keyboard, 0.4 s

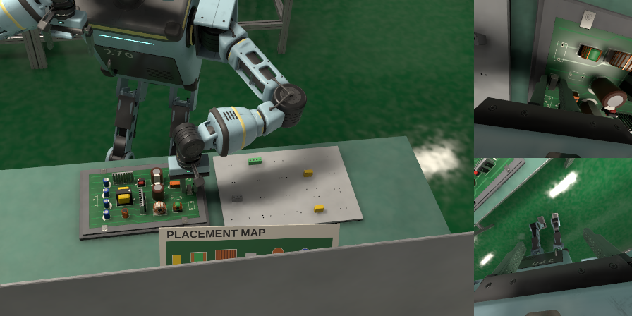R -409 1118 1334, 0 100 0, -98 0 19, 110. L -60 1382 1053, 1 100 1, -99 1 -15, 24. Base. Camera 2267, 4 76 65, 100 -6 0

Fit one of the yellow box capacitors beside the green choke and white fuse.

L> d26 r28 w6 e6
